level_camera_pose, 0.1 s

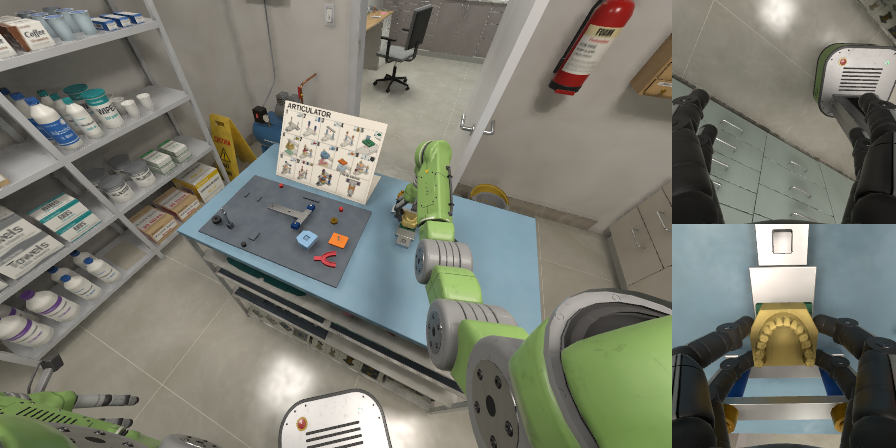R 262 645 563, 0 100 -1, -92 0 39, 49, tips 18 -32 146, 18 32 146, -18 34 146, -18 -34 146. L -484 611 10, 0 100 0, 98 0 17, 126, tips 18 74 147, 18 -74 147, -18 -74 147, -18 74 147. Base. Head -10 50. Camera 698, 0 77 64, 100 0 0
R565661391500600499408500539049t500500500i500500500m500500500r500500500 L379653252500600500598500517126t500500500i500500500m500500500r500500500 B500500500 E500500

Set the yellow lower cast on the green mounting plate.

R565661391500600499408500538034t500532488i500455480m500454480r500546480
